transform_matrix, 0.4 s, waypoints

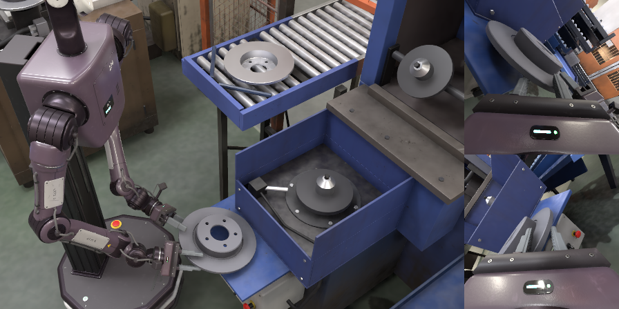R 406 -172 653, 95 20 -24, -1 -74 -67, 37. L 333 -44 659, 94 -31 -17, -11 -73 67, 47. Camera 691 -1074 2149, -13 68 -72, 98 18 0
right matrix: 0.313 -0.009 0.950 0.406 -0.640 -0.741 0.203 -0.172 0.702 -0.672 -0.238 0.653; gripper: 0.037
left matrix: 0.335 -0.115 0.935 0.333 0.610 -0.730 -0.308 -0.044 0.718 0.674 -0.175 0.659; gripper: 0.047

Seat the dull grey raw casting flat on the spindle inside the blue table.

right matrix: 0.311 0.022 0.950 0.408 -0.631 -0.743 0.223 -0.159 0.711 -0.669 -0.217 0.662; gripper: 0.033
left matrix: 0.329 -0.154 0.932 0.338 0.562 -0.761 -0.324 -0.054 0.759 0.630 -0.164 0.665; gripper: 0.043
